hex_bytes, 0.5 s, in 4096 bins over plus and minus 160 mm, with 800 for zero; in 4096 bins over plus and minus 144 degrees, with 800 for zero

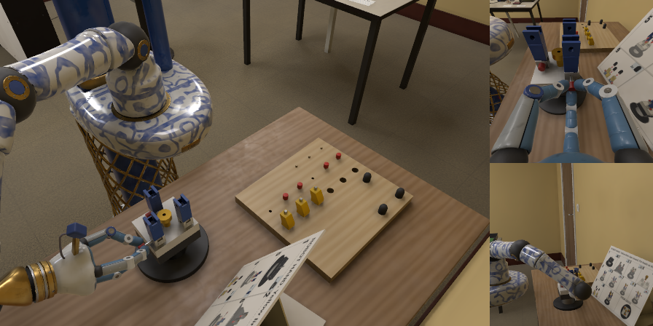R -208 594 367, 73 38 57, 39 45 -80, 8, tips 0 -12 146, 12 6 146, -9 6 145. Base. Camera 704, -1 71 71, 100 2 0

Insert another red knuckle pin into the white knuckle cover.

81B7E586C800800800FFF80D8028078008008007EE7F680E800800800
